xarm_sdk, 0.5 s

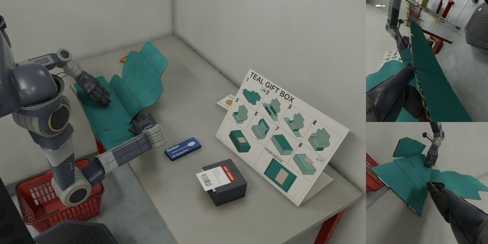R 456 -46 806, 31 19 -93, 13 96 24, 29, tips 56 104 74, 27 142 98, 4 153 102, -17 145 97, -40 123 85. L 439 327 799, 50 -7 -87, 8 100 -4, 96, tips 13 37 105, 21 -129 108, 4 -131 108, -12 -131 104, -30 -124 85. Base. Camera -60 -914 1774, 47 59 -66, 78 -62 0
right.set_servo_cartesian([455.6, -45.9, 805.6, 165.4, 15.9, 168.0])
right.set_gripper_position(258)
right.move_thumb(55.6, 103.6, 74.4)
right.move_index(26.8, 142.0, 97.9)
right.move_middle(4.2, 153.4, 102.3)
right.move_ring(-17.4, 145.1, 97.4)
right.move_little(-40.1, 123.2, 85.1)
left.set_servo_cartesian([438.7, 326.6, 798.6, -177.4, 30.0, 176.7])
left.set_gripper_position(850)
left.move_thumb(13.3, 37.1, 105.0)
left.move_index(20.8, -129.4, 107.9)
left.move_middle(3.6, -130.8, 107.9)
left.move_ring(-12.4, -130.6, 104.3)
left.move_little(-30.3, -123.9, 84.8)
base.move(0.0, 0.0, 0.0)

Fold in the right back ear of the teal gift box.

right.set_servo_cartesian([456.0, -13.6, 823.1, 167.2, 21.2, 165.0])
right.set_gripper_position(266)
right.move_thumb(56.4, 104.0, 74.5)
right.move_index(26.8, 144.0, 96.7)
right.move_ring(-17.6, 145.3, 97.2)
right.move_little(-40.1, 123.2, 84.7)
left.set_servo_cartesian([439.8, 328.7, 785.5, -178.3, 29.8, 177.2])
left.move_thumb(23.3, 31.3, 108.8)
left.move_index(25.8, -110.3, 116.9)
left.move_middle(3.7, -130.6, 108.0)
left.move_little(-30.5, -125.3, 83.9)
base.move(0.1, 0.0, 0.0)
